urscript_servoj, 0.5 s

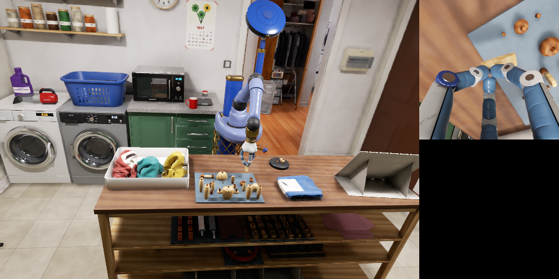R joints -4 41 -16 91 13 50 46, 570 -65 88, 0 0 -100, 46 -89 0, 3, tips 0 -9 146, 9 5 146, -8 5 146. Torso joints 593. Base. Camera 1792 -532 860, -88 17 -44, 15 99 7
servoj([-0.0629, 0.7237, -0.2728, 1.5825, 0.2349, 0.8678, 0.7995])
rq_move(249)
set_thumb([0.000, -0.009, 0.146])
set_index([0.009, 0.005, 0.146])
set_middle([-0.008, 0.005, 0.146])
set_torso([0.593])
set_base([0.000, 0.000, 0.0000])

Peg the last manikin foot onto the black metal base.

servoj([-0.1420, 0.6242, -0.2754, 1.7733, 0.2282, 0.7757, 0.8486])
rq_move(255)
set_thumb([0.000, -0.003, 0.143])
set_index([0.002, 0.001, 0.142])
set_middle([-0.001, 0.001, 0.142])
